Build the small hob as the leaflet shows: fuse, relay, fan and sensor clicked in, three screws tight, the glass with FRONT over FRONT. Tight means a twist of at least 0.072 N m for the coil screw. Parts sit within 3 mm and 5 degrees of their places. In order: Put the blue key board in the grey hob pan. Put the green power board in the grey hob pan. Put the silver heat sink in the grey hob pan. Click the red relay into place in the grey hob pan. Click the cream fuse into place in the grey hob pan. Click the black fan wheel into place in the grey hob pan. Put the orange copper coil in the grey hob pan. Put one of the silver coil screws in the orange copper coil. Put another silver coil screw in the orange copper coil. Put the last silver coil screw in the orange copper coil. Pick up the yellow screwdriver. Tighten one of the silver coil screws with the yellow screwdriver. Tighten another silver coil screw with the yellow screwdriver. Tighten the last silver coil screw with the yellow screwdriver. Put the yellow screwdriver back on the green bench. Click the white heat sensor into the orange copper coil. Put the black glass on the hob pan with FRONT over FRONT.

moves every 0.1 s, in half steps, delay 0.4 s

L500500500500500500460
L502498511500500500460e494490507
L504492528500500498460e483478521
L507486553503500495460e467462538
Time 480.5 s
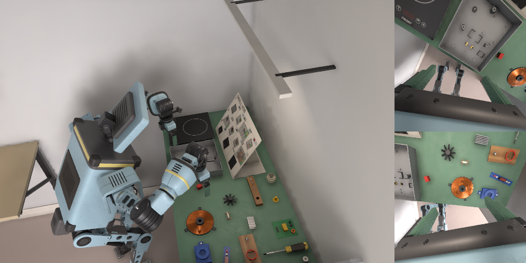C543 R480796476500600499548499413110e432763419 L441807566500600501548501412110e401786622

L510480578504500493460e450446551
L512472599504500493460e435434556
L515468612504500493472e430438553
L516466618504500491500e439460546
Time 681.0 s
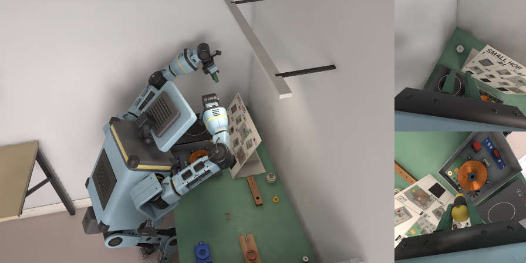C543 R497807570500600500406500535031e505774497 L506780653526596512544500410022e426767640

hold
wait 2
R500510500
R503522499
R504524500
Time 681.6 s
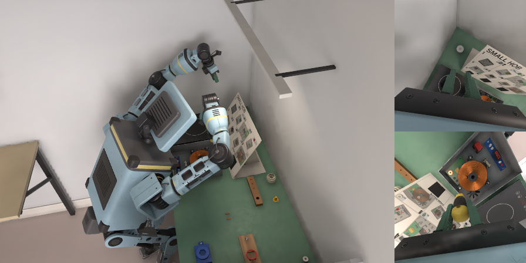C543 R497807570500600500406500534031e505774497 L506780653526596512544500410022e426767640

R502520501
R500514500
R500510500500508500500
R500506500500548500500e498490495
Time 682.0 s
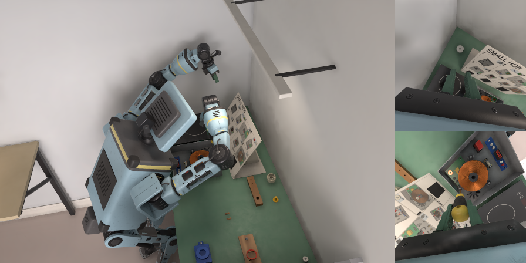C543 R498811570500600500406500534031e506776496 L506780653526596512544500410022e426767640

R500506500500590500500
R500506500500612500500e493480497
R502506501500616500500
R502504501500616500500e491478496
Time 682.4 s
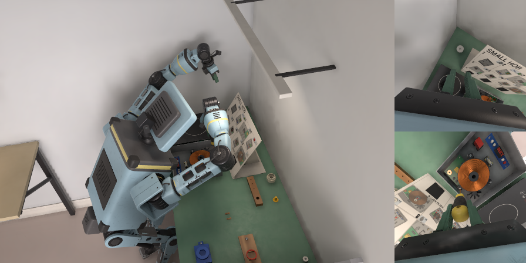C543 R498813570500600501412500548031e506776496 L506780653526596512544500410022e426767640

R503504499500616500500
R503504499498616499500e489478500
R504504500498616499500
R503504499498616499500e487474501
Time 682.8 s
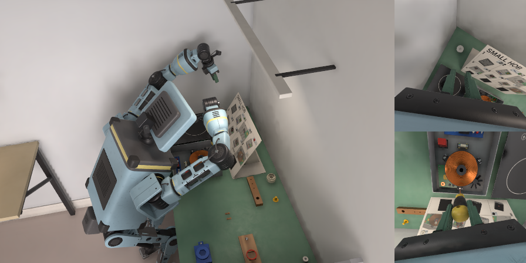C543 R498813570500600501478499597031e505771495 L506780653526596512544500410022e426767640

R503504497498616499500
R503504497498616499500e483472499
R503504497497616501500
R502504496498616499500e482472501
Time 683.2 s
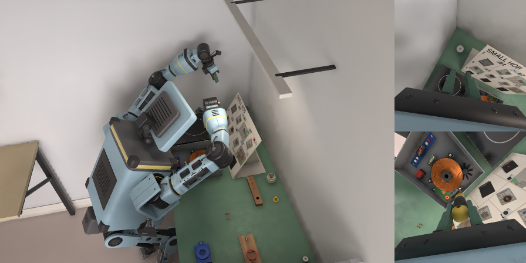C543 R498813570500600501560499580031e503767494 L506780653526596512544500410022e426767640

R502504494498616499500
R502504494498616499500e478468501
R502504494497616501500
R502504496496616500500e473470506
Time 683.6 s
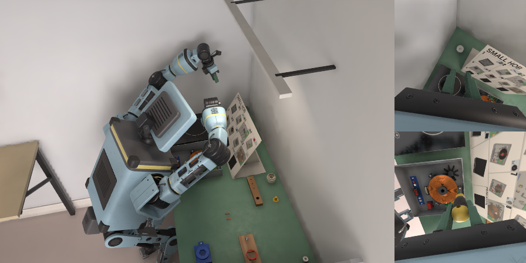C543 R498813570500600502600500506031e499761493 L506780653526596512544500410022e426767640

R500504496496616500500
R500504496496616498500e471468507
R500504496496614498500
R500504496496614498500e467472510
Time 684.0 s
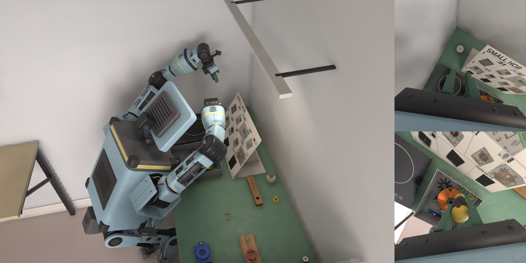C543 R498813570499600502568502427031e495755493 L506780653526596512544500410022e426767640

R500504496496608498500e477482508
R500504496496568498500
R502504496496524498500
hold
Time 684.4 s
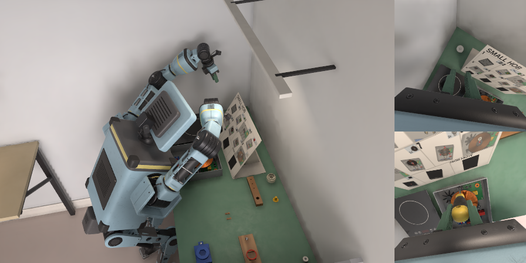C543 R498813570499600502489502401031e489749494 L506780653526596512544500410022e426767640

hold
R501496498
R501488498496490498500e511510500
R498488499496450498500e545548496
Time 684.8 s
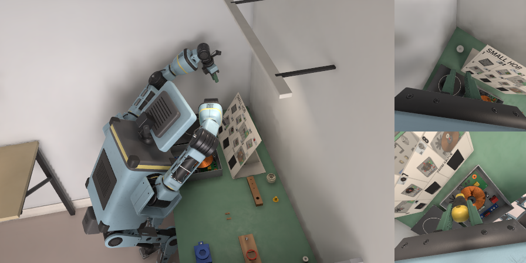C543 R498813570499600502459501409031e488748494 L506780653526596512544500410022e426767640

R499494502497408501500e565576500
R504498502499388502500
R501498503500384500500
R497500503500384500500e518530503
R499500502497386501500
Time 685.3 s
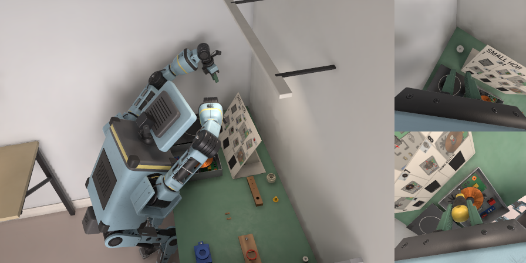C543 R498811569500600500483500401031e496756493 L506780653526596512544500410022e426767640

R501500503497386501500e513526506
R499500502499386502500
R497500501500386500500e509518504
R497500501500384500500
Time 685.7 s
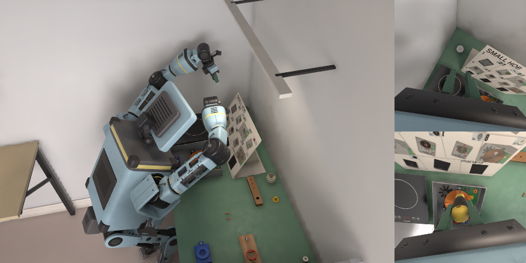C543 R498811570500600500564500424031e501764494 L506780653526596512544500410022e426767640

R497498501498384499500
R499500502498386499500e508522508
R499500502499384502500
R497498501499384502500e505514504
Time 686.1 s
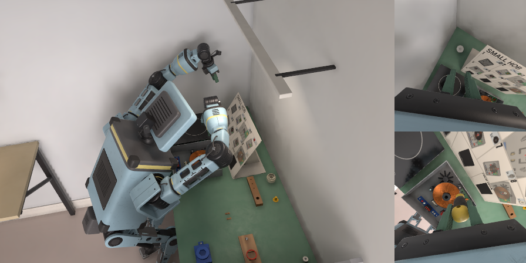C543 R498811570500600500600500499031e504769495 L506780653526596512544500410022e426767640

R498500499498384499500
R498500499498384499500
R498500499500386500500e507520505
R498500499500386500500
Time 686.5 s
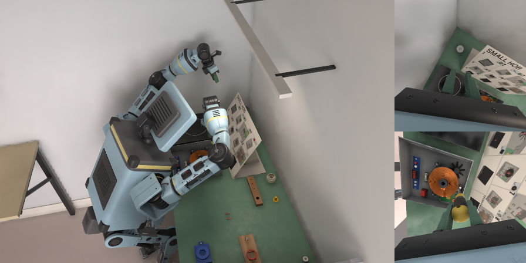C543 R498811570499600500565500576031e505774496 L506780653526596512544500410022e426767640

R498500499500384500500e504514506
R498500499497384501500
R499500497498384499500
R500502500500392500500e504514502
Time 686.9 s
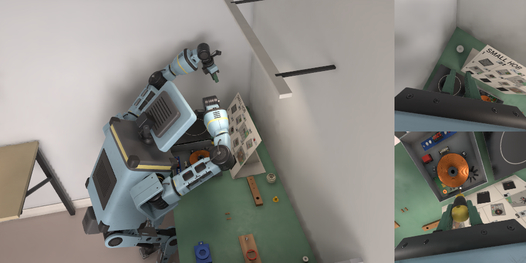C543 R498811570500600500484500599031e507778497 L506780653526596512544500410022e426767640

R500508500500434500500
R500514500500484500500e504516500
R500510500500544500500
R500504500500592500500
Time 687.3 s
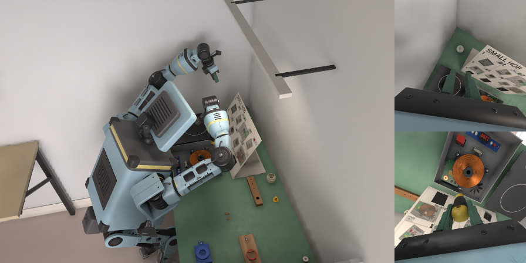C543 R497811570500600500414500552031e507782498 L506780653526596512544500410022e426767640

R500502500500612500500
R500502500500614500500e496484498
R502502501500616500500
R502502501499616502500e494480498
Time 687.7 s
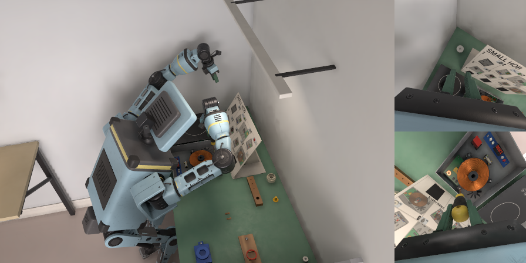C543 R498813570500600500417500556031e508783498 L506780653526596512544500410022e426767640

R502502501499616502500
R500502500500616500500
R501502498500616500500e495482496
R501502498499616502500
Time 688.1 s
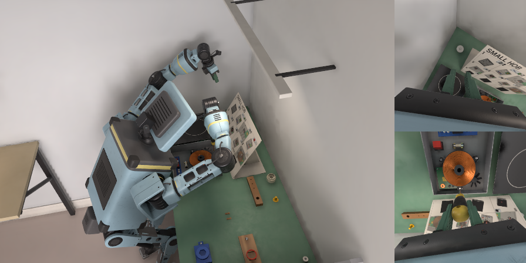C543 R498813570500600501489499599031e507780497 L506780653526596512544500410022e426767640

R503502499499614502500e493480495
R501502498499614502500
R502502496499616502500
R502502496499616502500e491476496
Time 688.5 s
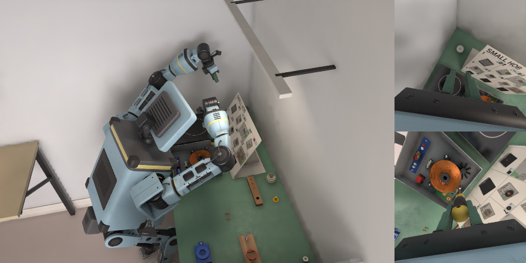C543 R498813570500600501569499572031e506776496 L506780653526596512544500410022e426767640

R502502496497616501500
R499502497497616501500
R499502497497614501500e490480498
R500502496499614502500
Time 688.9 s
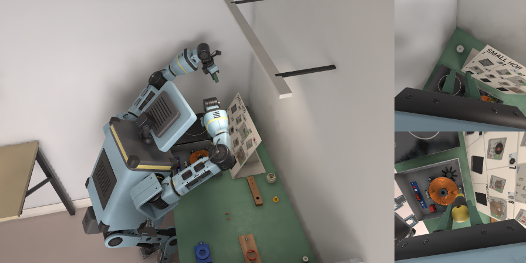C543 R498813570500600501600500494031e505772494 L506780653526596512544500410022e426767640

R500502496499616502500e486472496
R499502497497616501500
R499502497498616499500
R499502497498608499500e483474499
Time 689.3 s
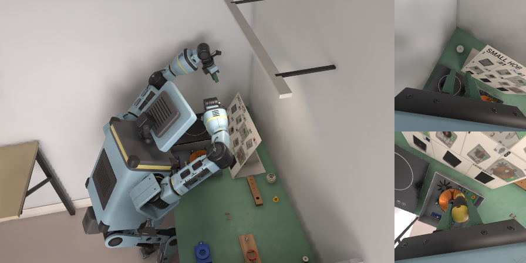C543 R498813570500600501560501420031e503767493 L506780653526596512544500410022e426767640

R499502497498566499500
R499502497498524499500
hold
hold
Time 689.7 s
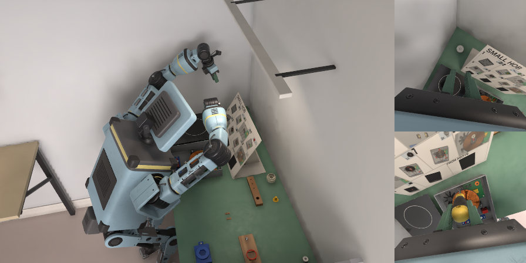C543 R498813570500600501478501402031e500761493 L506780653526596512544500410022e426767640

R501494498
R499488497497490501500e507512503
R499488497497450501500e515526504
R500494500498408499500
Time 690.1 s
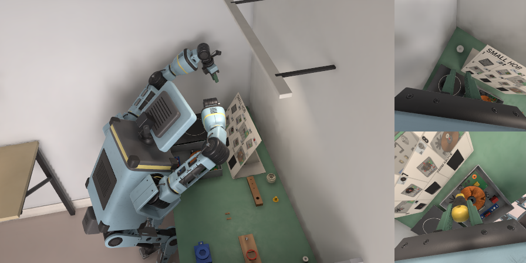C543 R498813569500600501459501409031e499760493 L506780653526596512544500410022e426767640

R502498501500388500500
R502500501499386502500e514526504
R502500501497390501500
R499498502498392499500e504512506
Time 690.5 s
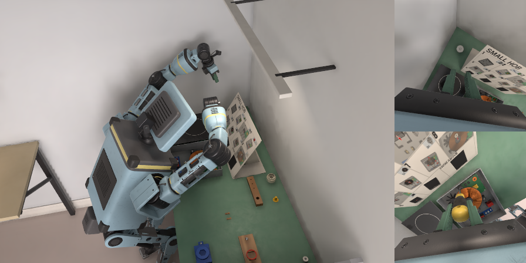C543 R498812569500600500493500400031e502765493 L506780653526596512544500410022e426767640

R499500502500390500500e504510502
R499498502500388500500
R499500502500386500500e508520508
R499500502498384499500
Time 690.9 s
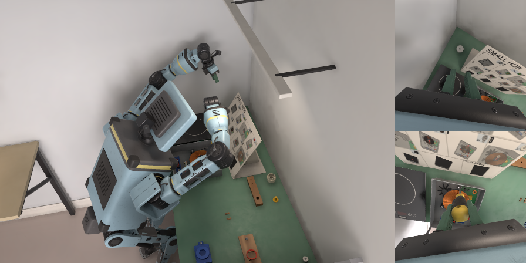C543 R498812569500600500570500428031e504770494 L506780653526596512544500410022e426767640

R499500502498384499500e505518509
R499500502497386501500
R499500502499386502500e505516504
R499500502500384500500
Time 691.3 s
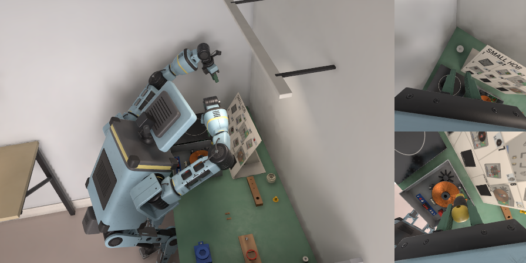C543 R498811569500600500600500506031e505774495 L506780653526596512544500410022e426767640

R497498501500384500500
R498500499498384499500e504518506
R498500499498384499500
R497500501498384499500e502514505
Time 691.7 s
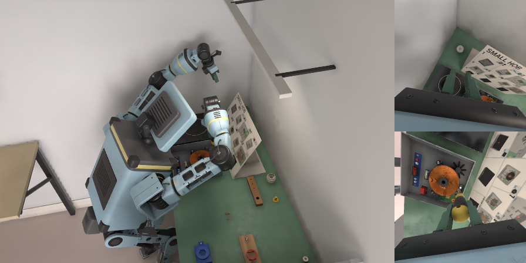C543 R498811570500600500560500580031e506777497 L506780653526596512544500410022e426767640

R497500501500386500500
R498498499500386500500e503512503
R499500497497384501500
R498500499497386501500
